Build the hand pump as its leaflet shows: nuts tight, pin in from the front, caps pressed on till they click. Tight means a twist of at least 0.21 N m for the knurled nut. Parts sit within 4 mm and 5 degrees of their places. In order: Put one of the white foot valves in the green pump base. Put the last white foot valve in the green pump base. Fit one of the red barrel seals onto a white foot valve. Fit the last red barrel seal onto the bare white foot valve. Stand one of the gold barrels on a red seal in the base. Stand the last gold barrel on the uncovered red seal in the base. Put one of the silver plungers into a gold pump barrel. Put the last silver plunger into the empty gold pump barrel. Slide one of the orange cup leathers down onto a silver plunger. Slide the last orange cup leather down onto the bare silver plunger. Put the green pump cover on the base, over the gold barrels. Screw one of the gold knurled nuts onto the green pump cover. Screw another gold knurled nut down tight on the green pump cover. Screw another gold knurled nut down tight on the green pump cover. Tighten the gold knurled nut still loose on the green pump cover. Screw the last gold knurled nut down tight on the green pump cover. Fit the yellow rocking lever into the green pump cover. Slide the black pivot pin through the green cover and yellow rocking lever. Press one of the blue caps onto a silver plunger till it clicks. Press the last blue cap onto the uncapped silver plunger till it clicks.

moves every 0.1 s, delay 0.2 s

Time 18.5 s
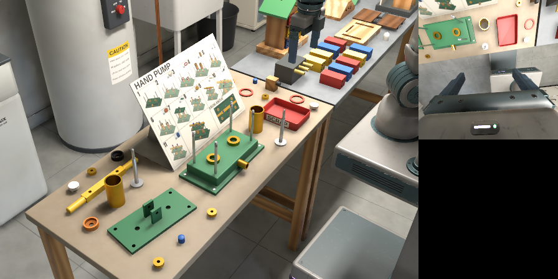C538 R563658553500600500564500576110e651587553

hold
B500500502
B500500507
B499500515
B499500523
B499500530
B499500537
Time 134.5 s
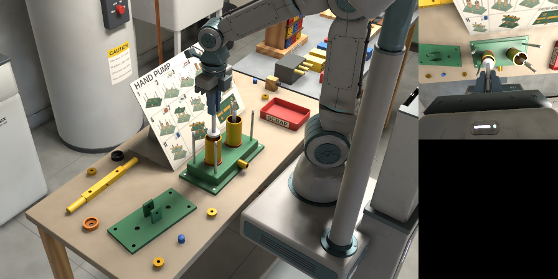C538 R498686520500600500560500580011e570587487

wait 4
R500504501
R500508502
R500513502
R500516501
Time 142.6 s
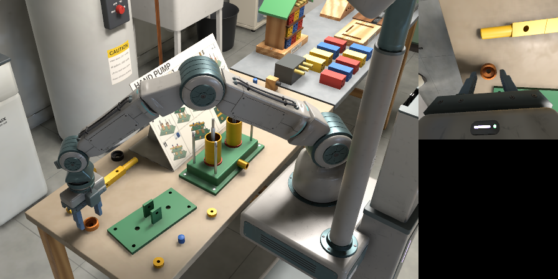C538 R414738465500600501560500580052e490634472

R500503501
R500501500
hold
hold
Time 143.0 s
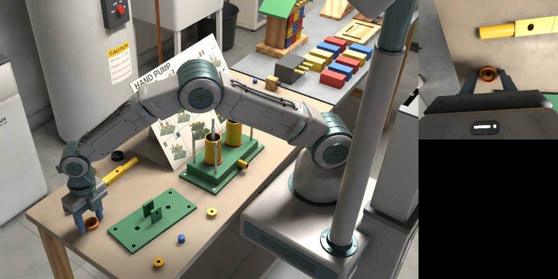C538 R414740465500600500560500580052e489635472

R500500500500500500497
hold
R500500500500500500497
hold
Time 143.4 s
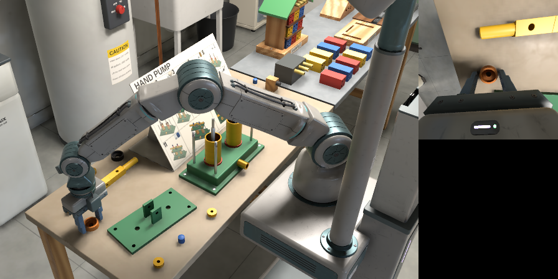C538 R414740465500600500560500580049e489635472

R501499501500500500497
hold
R500499500500500500497
R500500500
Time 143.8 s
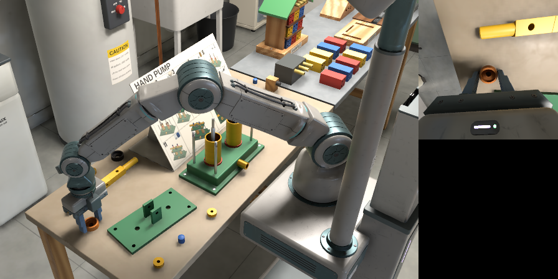C538 R415740465500600500560500580040e489635472

R500500500500500500497
hold
R500500500
hold
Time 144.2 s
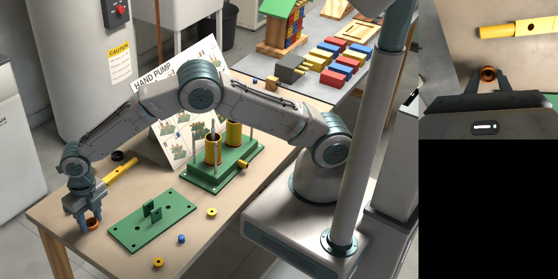C538 R415740465500600501560500580039e489635472

hold
R500489500
R500476500
R500460499
R501452499
R506449503
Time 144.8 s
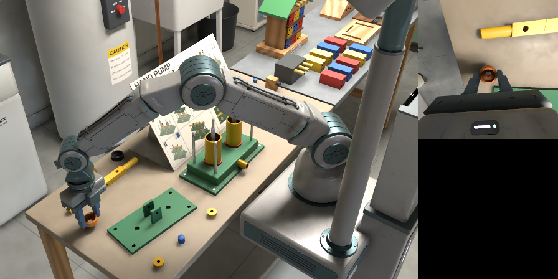C538 R415729464500600500560500580039e492630472

R514452509
R524459517e527467506
R532466523
R537472526
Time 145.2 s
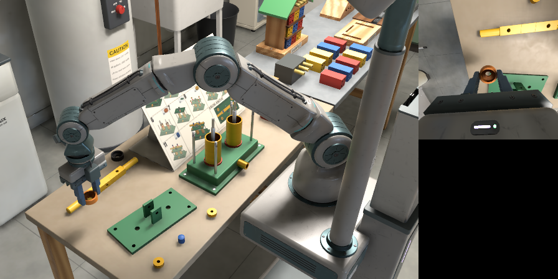C538 R422710469499600501560500580039e501618474

R538475527
R538476527
R538476525
R539475525
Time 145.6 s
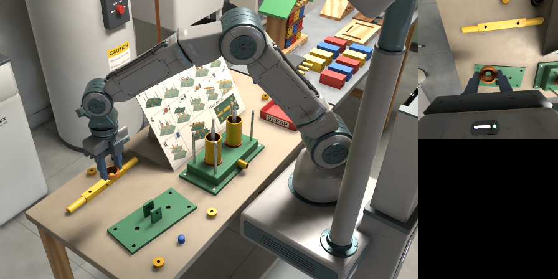C538 R435701479499600500560500580039e516605479

R539476525
R539478525
R539480526
R540482526
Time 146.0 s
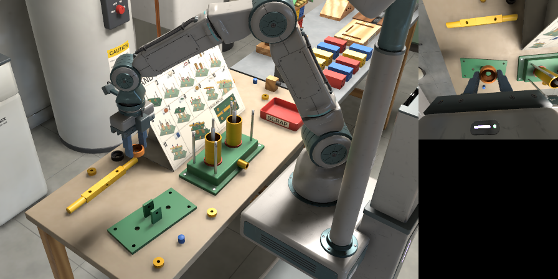C538 R453690490499600500560500580039e532595483

R542485527
R542489528
R542491529
R543493529
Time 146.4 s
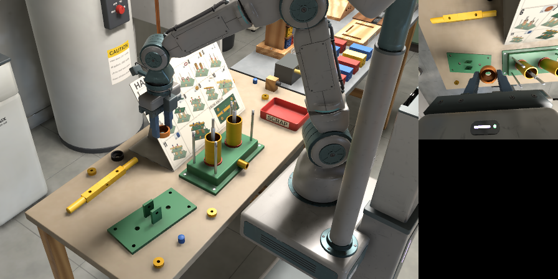C538 R471684502499600500560500580039e548590486

R544495529
R543496529
R541497528
R536503524
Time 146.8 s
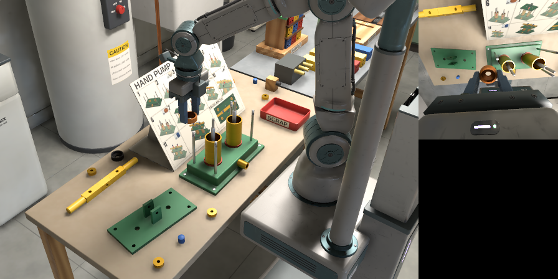C538 R489682514499600500560500580039e563587487

R528510518
R515515510
R505516503
R501511500
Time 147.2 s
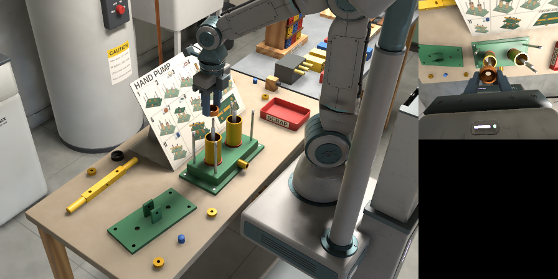C538 R498687520499600500560500580039e570587487

hold
R500500500
hold
hold
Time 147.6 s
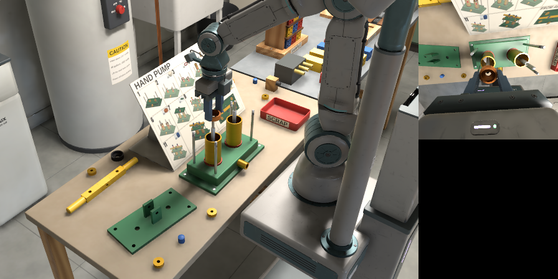C538 R498689520500600500560500580039e569587487

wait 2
R499502501
R499504501
R499506500
R500508499
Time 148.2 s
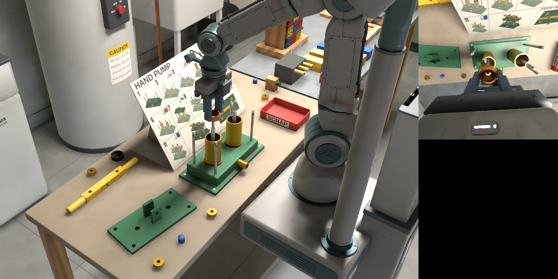C538 R498690520500600500560500580039e568587488

R500509500
R500510500
R500510501
R500509500
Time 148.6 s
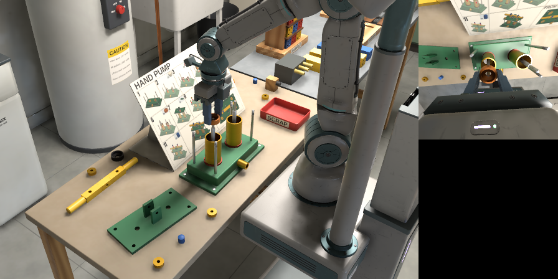C538 R498693520500600500560500580039e566587488

R499508500
R500507500
R500506500
R500504500
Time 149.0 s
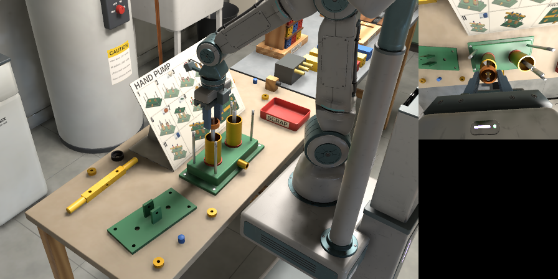C538 R498697520500600501560500580039e563588488

hold
hold
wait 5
R501501500
R501502500
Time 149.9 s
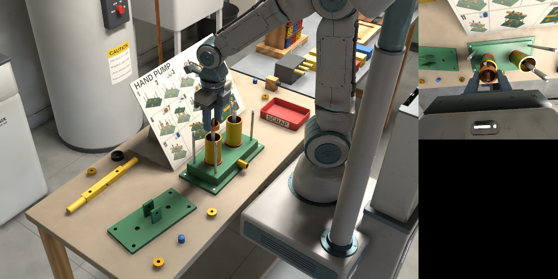C538 R498698520500600500560500580039e563588488

R501503501
R500505500
R500506500
R500507500
R500508500
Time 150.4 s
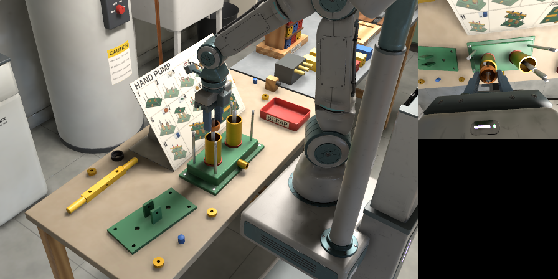C538 R498698520499600501560500580039e562588489

R500507500
hold
hold
hold
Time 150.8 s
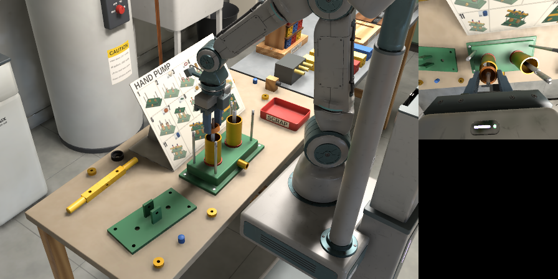C538 R498700520500600500560500580039e561588489

R500502500
R500505500
R500509500
R500510500
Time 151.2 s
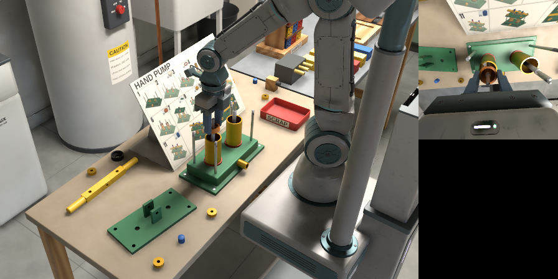C538 R498701520500600500560500580039e560588489

R501510500
R500509500
R500507500
R499505500
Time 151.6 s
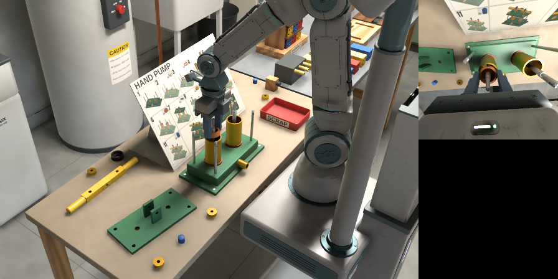C538 R498705520500600500560500580039e557588490

R500502501
hold
hold
hold
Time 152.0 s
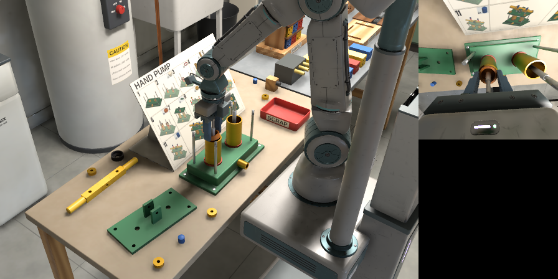C538 R498706520500600500560500580039e556588490

hold
R500500500502500503500
R500501500505500506500
R501501500506500508500
R500501500507500508500
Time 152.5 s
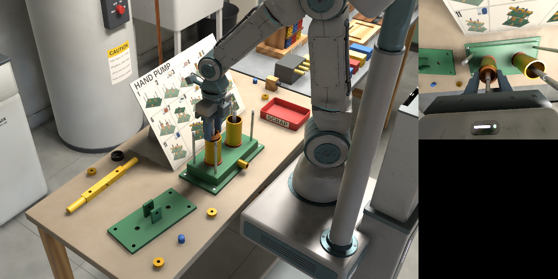C538 R498707520494600505560500580039e559588489

R500500500507500508500
R501500500506500508500
R501500500504500506500
hold
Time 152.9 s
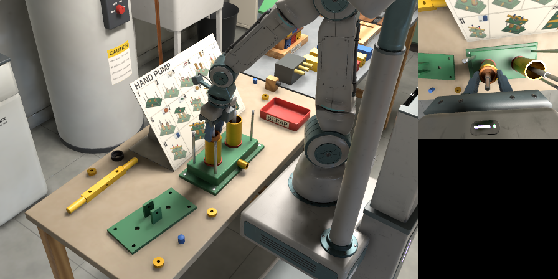C538 R498707520483598514560499580039e565587488

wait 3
R500501500
R499502500
hold
hold
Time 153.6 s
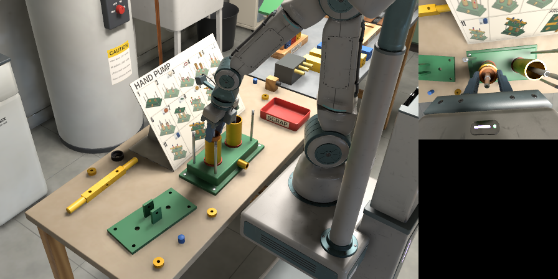C538 R498707520482597514560499580039e566587488

hold
R500502500500500500515
hold
hold
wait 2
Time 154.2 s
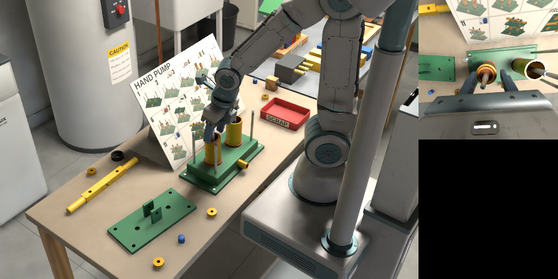C538 R498707520482597514560500580054e566587488

hold
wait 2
R499499500
R500496500500500499500
R500490500499500497500
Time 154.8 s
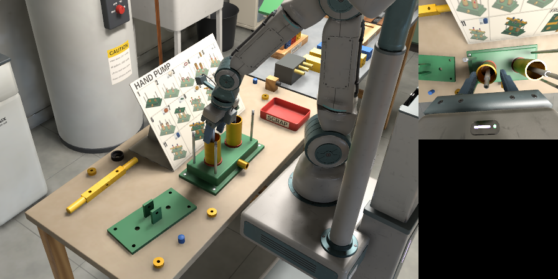C538 R498707520482597514560500580054e566587488

R501484500497500496500
R500477500495500493500
R500471500493500492500
R500468500493500491500
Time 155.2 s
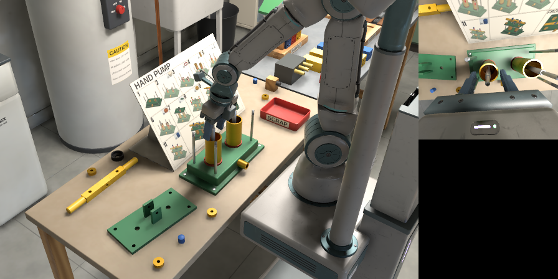C538 R498702520486598511560499580054e569587487

R501469500493500492500
R500475500495500494500
R500481501497500497500
R500490500
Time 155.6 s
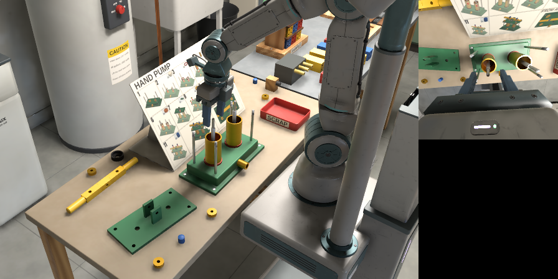C538 R498689520498600502560500580054e570587487

R501496500
R500500500500500499500
hold
hold
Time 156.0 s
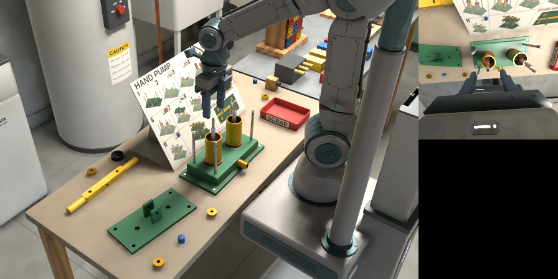C538 R498685520500600500560500580054e570587487

R507500510500500500504
R514499521
R522499534
R527499541
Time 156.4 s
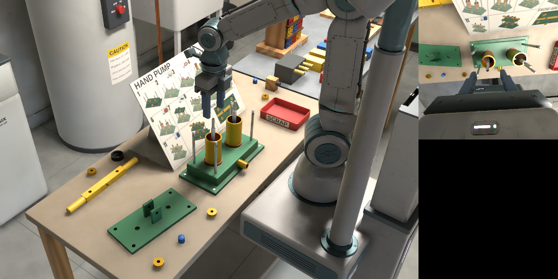C538 R500685523500600500560500580058e571587487

R530498545
R530498546
R529499547
R527502546
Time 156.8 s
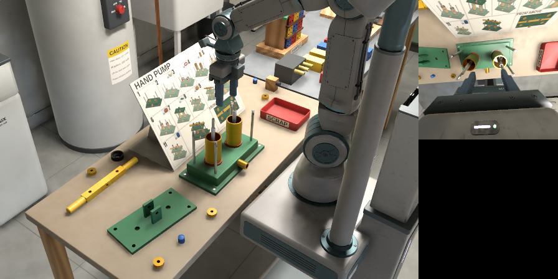C538 R511685539500600500560500580058e571587488

R524504547
R523505548
R521507550
R521508551e465507523
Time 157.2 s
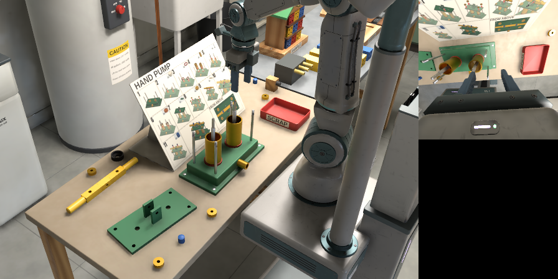C538 R523686561500600500560501580058e563588494

R520508550
R519508550
R521508550
R521508551
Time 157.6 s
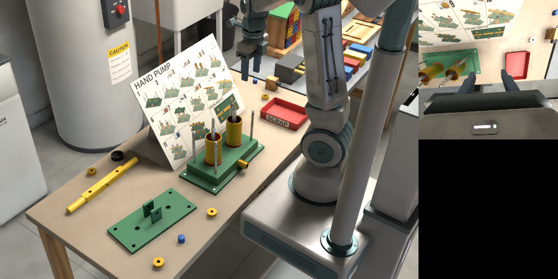C538 R530689580500600499560500580058e549592505

R518509551
R514511551
R508514551
R500517550
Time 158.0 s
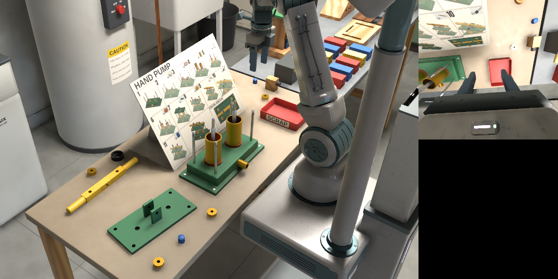C538 R538692601500600500560500580058e541600523

R490520547
R481523545e484536538
R474525541
R470525539
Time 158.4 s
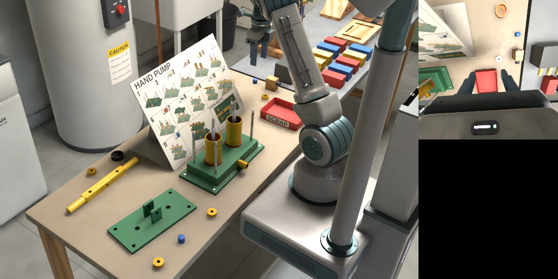C538 R538700621500600499560500580058e536614540

R469525539
R470525540
R471527539
R473529536
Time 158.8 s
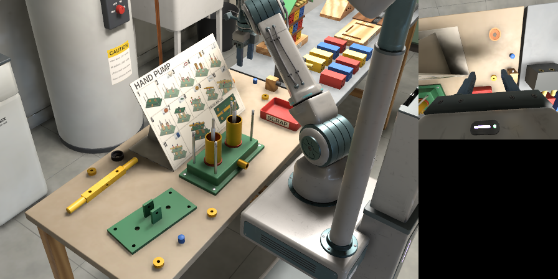C538 R524711640500600499560500580058e532632555

R481533526
R488535516
R494528508
R496520503
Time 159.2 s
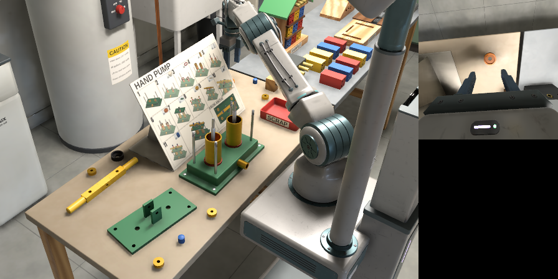C538 R517723651500600499560500580058e532652566

R498510501
hold
hold
hold
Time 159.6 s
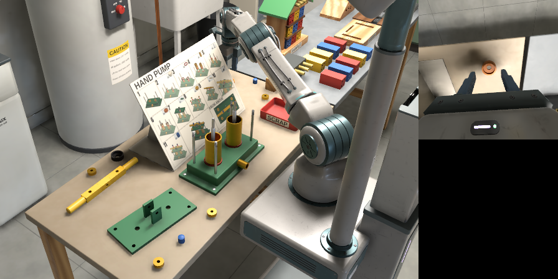C538 R516730652500600500560500580058e532655567

R500500500
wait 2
R501504500500500500497
R501508500
R501514500
